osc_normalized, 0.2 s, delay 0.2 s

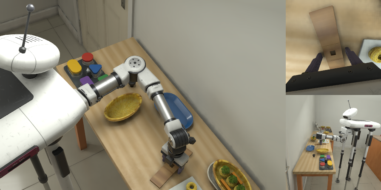R 509 -383 16, 0 0 -100, 7 -100 0, 75. Base. Camera -113 -763 1418, 45 42 -79, 73 -69 5

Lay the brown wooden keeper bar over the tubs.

[0.005, 0.002, -0.007, 0.000, 0.000, 0.000, -0.36, 0.000, 0.000, 0.000]
